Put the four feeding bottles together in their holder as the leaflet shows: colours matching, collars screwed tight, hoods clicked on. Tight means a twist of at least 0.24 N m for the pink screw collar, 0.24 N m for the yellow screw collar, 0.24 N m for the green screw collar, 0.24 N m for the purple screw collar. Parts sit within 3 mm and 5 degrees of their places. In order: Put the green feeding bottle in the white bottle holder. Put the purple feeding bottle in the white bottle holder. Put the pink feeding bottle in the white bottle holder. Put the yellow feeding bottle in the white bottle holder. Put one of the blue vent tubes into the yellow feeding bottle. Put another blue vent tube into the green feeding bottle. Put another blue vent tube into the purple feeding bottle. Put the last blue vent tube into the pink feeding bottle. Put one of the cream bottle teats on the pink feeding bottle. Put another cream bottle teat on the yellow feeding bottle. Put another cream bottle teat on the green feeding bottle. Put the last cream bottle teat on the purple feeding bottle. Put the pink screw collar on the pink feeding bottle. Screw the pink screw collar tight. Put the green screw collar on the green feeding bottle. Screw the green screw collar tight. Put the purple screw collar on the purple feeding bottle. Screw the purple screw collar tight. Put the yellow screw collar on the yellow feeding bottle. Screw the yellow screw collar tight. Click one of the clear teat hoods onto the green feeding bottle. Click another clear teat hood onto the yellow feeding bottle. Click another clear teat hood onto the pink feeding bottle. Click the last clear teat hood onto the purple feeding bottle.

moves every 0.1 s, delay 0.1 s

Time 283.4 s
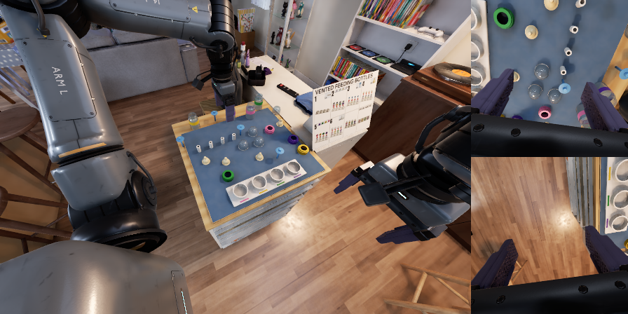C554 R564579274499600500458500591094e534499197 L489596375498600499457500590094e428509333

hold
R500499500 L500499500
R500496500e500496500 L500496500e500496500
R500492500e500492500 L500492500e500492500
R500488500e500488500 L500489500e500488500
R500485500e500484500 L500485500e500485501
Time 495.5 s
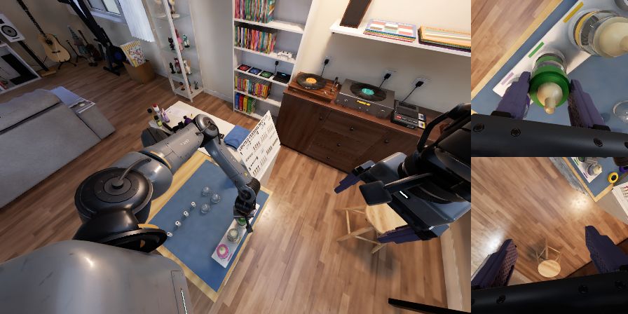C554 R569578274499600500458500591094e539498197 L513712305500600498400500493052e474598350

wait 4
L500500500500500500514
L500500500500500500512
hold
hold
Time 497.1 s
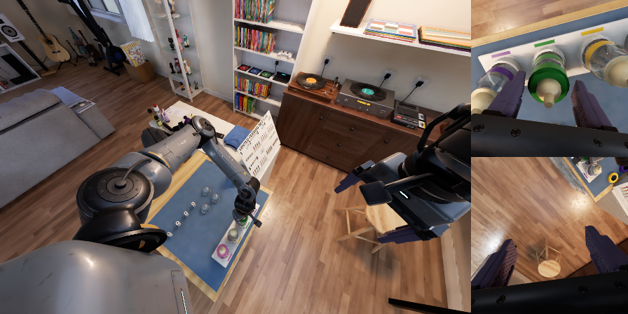C554 R569578274499600500458500591094e539497197 L514710305502600499431500427064e469600350

L500496500500444500500
L501496500500444500500e494504500
L500497500500443500500e495504499
L500498500500443500500
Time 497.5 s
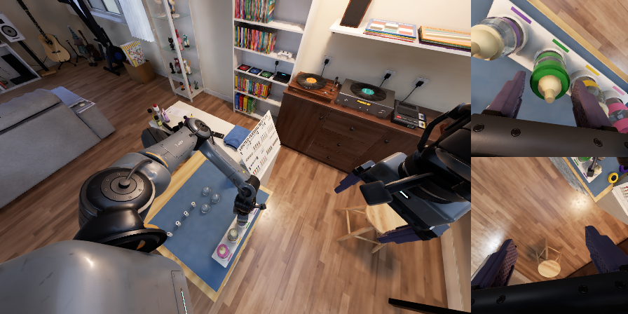C554 R569578274499600500458500591094e539497197 L515708305502600500500500400064e467602350

L500500499500443500500
L500501500500444500500
L500500500500444500500
L499500500500443500500
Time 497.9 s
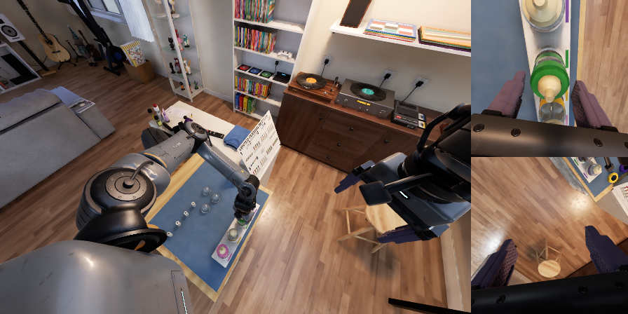C554 R569578274499600500458500591094e539498197 L515708306501600501577500436064e464605349

L500500500500443500500e496505498
L500500500500444500500
L500500500500444500500
L499500500500443500500
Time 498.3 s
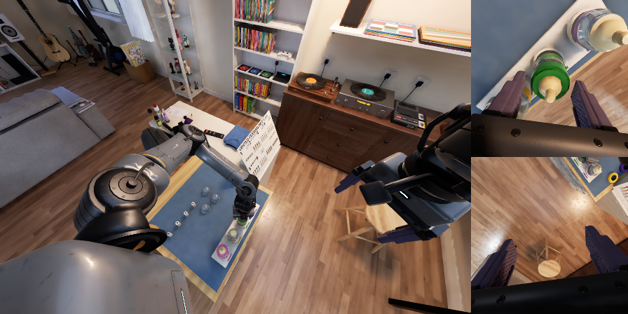C554 R569578274499600500458500591094e539498197 L515708306500600502598500517064e461608348

L500500500500448500500
L501500500500458500500
L501500500500471500500
L500500500500487500500e502499500
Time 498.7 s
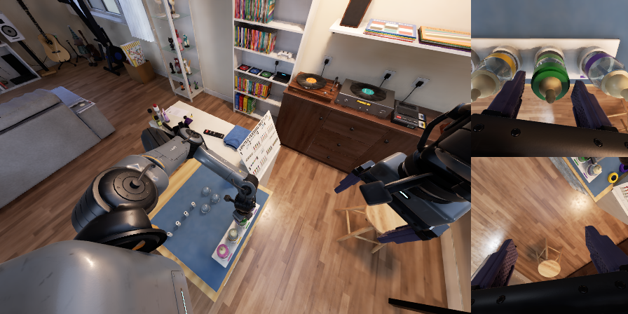C554 R569578274499600500458500591094e539498197 L514708307499600501563500578064e458611347

hold
L500500501500500500500
hold
L500500500500500500474
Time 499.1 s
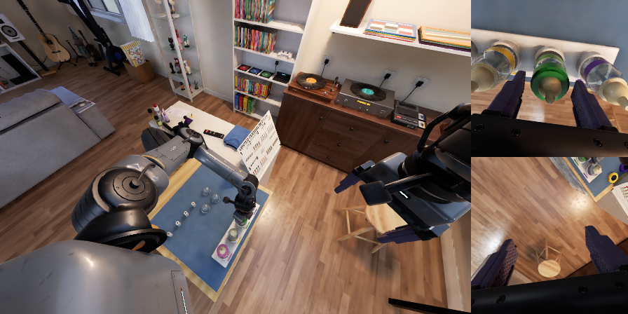C554 R569578274499600500458500591094e539498197 L514708307499600501557500582064e459611347

hold
hold
hold
hold
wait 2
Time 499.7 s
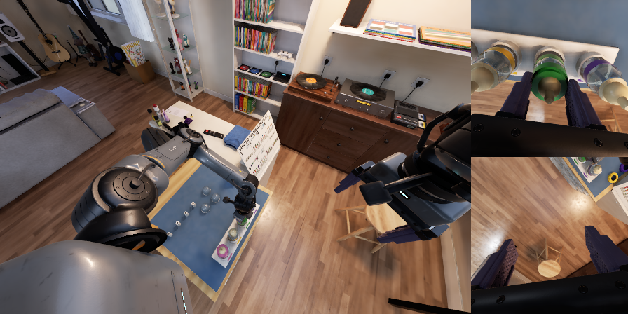C554 R569578274499600500458500591094e539498197 L514708307499600501558500582046e459611347

L500503500
L500506500
L500508500500500500490
L499509499
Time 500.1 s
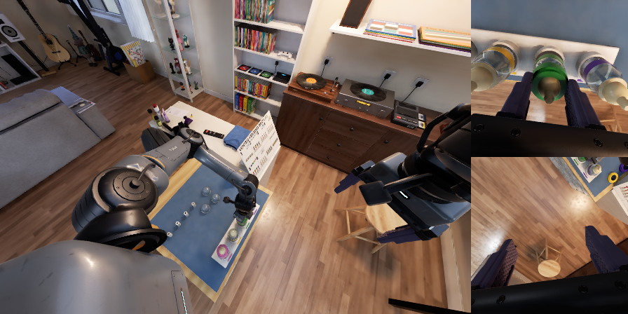C554 R569578274499600500458500591094e539498197 L514708307499600501558500582046e459611347

L499509499
L499509499500506500500
L499509499500518500500
L499510499500530500500
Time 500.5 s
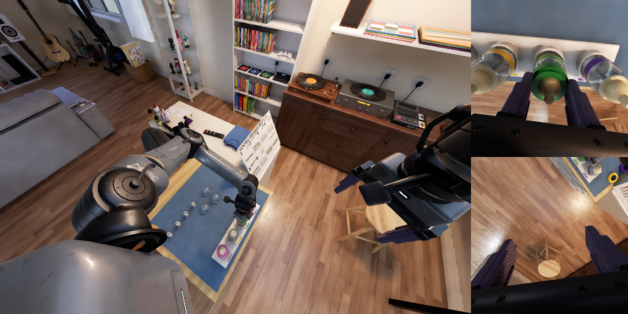C554 R569578274499600500458500591094e539498197 L514708307499600501564500577045e459611347

L499510499501539500500
L499510499501544500500
L499509499500546500500
L499509499500546500500
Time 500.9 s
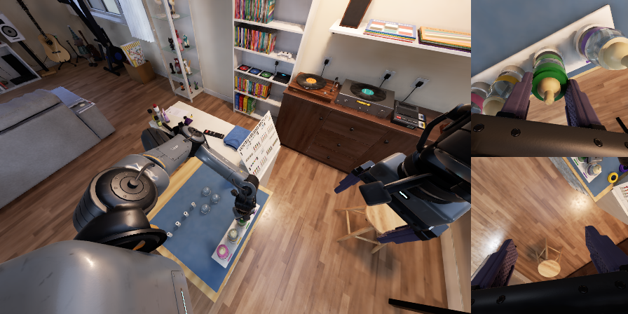C554 R569578274499600500458500591094e539498197 L515708307500600502598500519045e461609348

L498510499501546500500
L498510499501546500500
L498510499500544500500
L498509499500539500500
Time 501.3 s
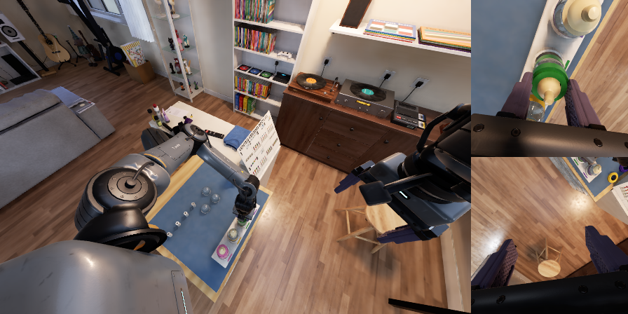C554 R569578274499600500458500591094e539498197 L516709306501600502591500459045e463607348

L498510499500534500500
L497510499500529500500
L497510498500526500500
L497510498500523500500
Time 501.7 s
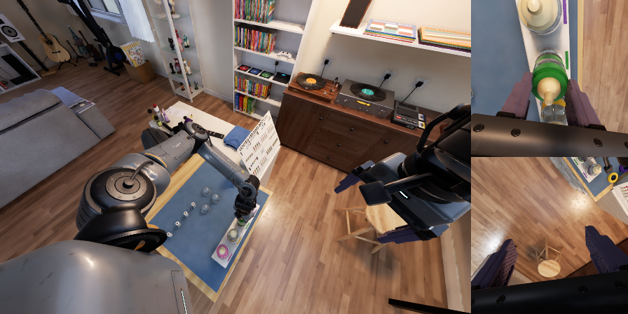C554 R569578274499600500458500591094e539498197 L516709306502600502562500422045e464605349

L497510498500519500500
L497510498500516500500
L497510499500510501500
hold
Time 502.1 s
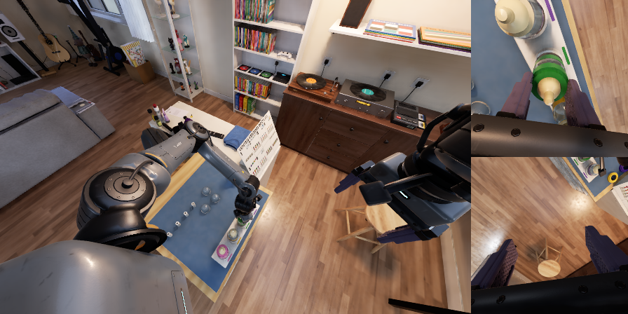C554 R569578274499600500458500591094e539498197 L516709305502600501541500409045e465605349

L497510499500502500500
hold
hold
L497510499500502500500
L497510499500506500500
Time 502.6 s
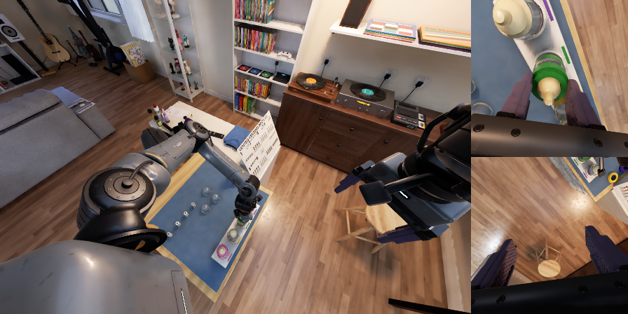C554 R569578274499600500458500591094e539498197 L516709305502600501540500408045e465605349

L497511499500511500500
L497511498500516500500
L497510498500518500500
L497510498500513501500
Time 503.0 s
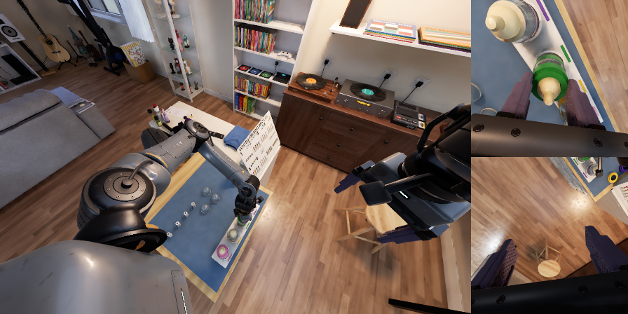C554 R569578274499600500458500591094e539498197 L516709305502600501527500404045e465604349

hold
hold
L497506499500502500530
L497503499
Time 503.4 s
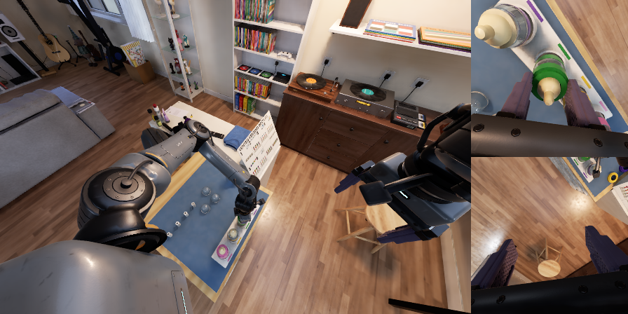C554 R569578274499600500458500591094e539498197 L516709305502600501517500401045e466604349

L497502499
hold
L498502499
L500500499
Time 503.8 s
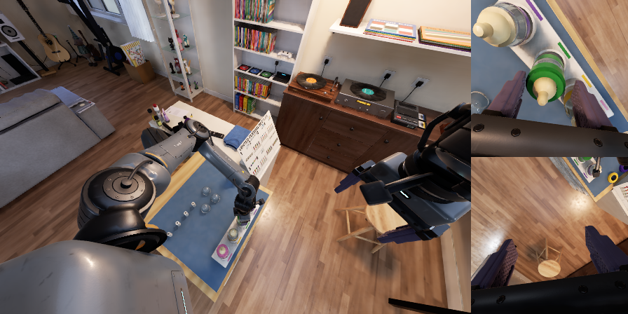C554 R569578274499600500458500591094e539497197 L515709305502600501516500401075e465604350

L500491500
L500483500
L499478502500498500500
L500476504500495499500
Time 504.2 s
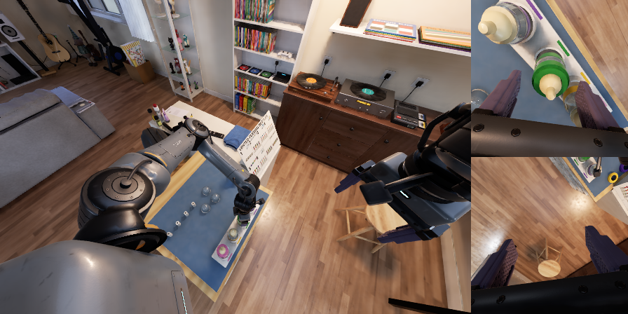C554 R569578274499600500458500591094e539497197 L515705305502600501516500401075e465602350

L501476510501492497500
L501479516501488496500
L500484522501485496500
L499489527502483496500
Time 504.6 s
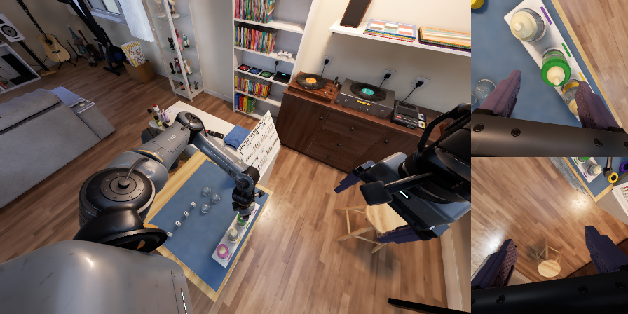C554 R569578274499600500458500591094e539497197 L515694309506600502528500404075e460596353

L499495529502483495500
L499500530502483495500
L499502529503483495500
L499503528503483495500
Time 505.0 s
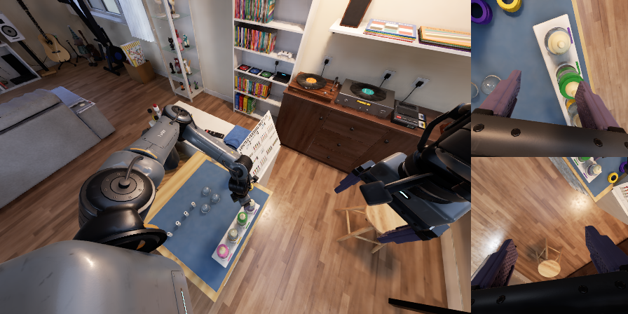C554 R569578274499600500458500591094e539497197 L514692322512599507552500415075e450591355

L499505527504483496500
L499507527504483496500
L499509525504483496500
L498509526505483496500
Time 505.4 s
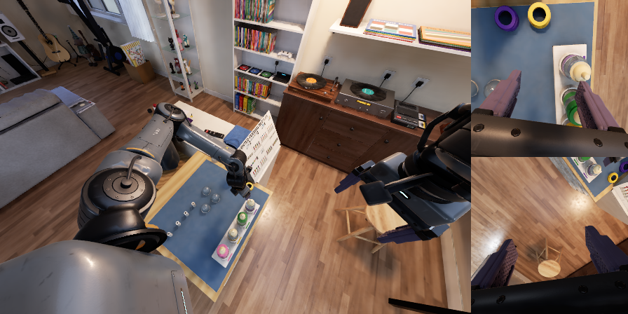C554 R569578274499600500458500591094e539498197 L514694334515597516573500431075e445590356

L499510525504483497500
L498511525504483497500
L499512525505483497500e505504499
L498513525506483498500e508505499
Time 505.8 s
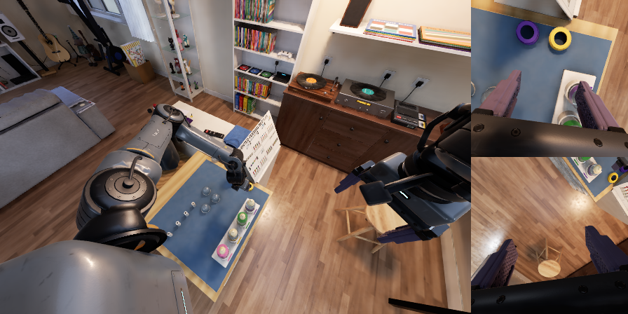C554 R569578274499600500458500591094e539498197 L513698346514595527588500453075e444591355

L499513524506483498500
L498515523505483498500
L497516523505483499500
L497517524506483499500
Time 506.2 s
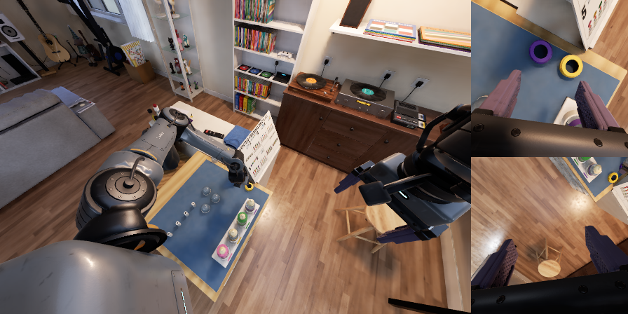C554 R569578274499600500458500591094e539498197 L512705357509592537598500478075e448595354

L498520522506483499500
L497522520505484500500
L498520516504487500500
L497518512504490500500
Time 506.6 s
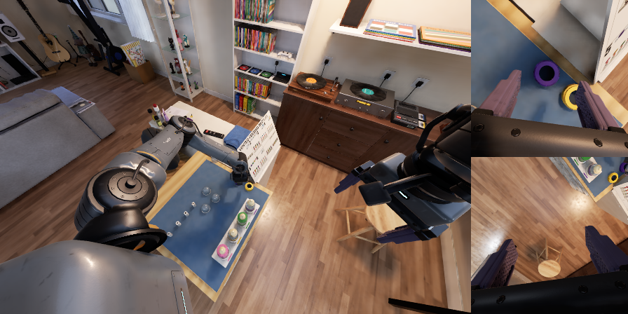C554 R569578274499600499458500591094e539498197 L511713367499589546600500504075e454602352

L498515508503493500500
L499513505501496500500
L499511503501498500500
L500508501
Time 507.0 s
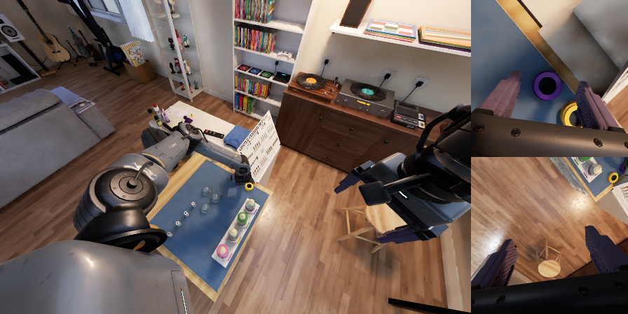C554 R569578274499600500458500591094e539498197 L510720371493587549599499515075e458607349

L501504500
hold
hold
L500500500
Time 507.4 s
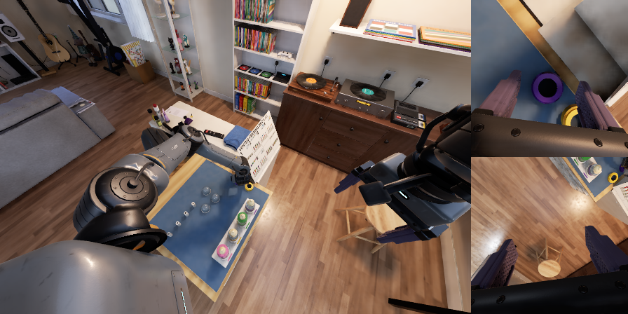C554 R569578274499600500458500591094e539498197 L510723372493587549599499516075e459608348

L500501500
L501507500
L502513500
L501516499
L500516500
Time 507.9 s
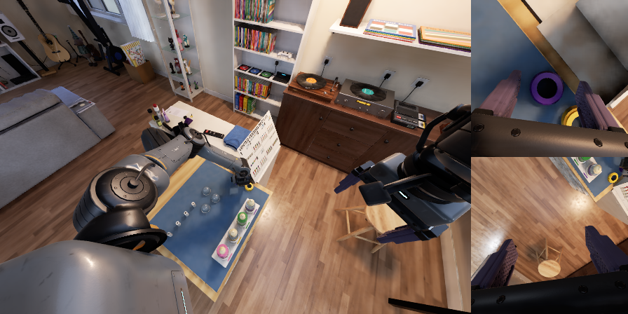C554 R569578274499600500458500591094e539498197 L511726372493587549599499516075e461610347

L499514500
L499511500
L500507500
L500505500
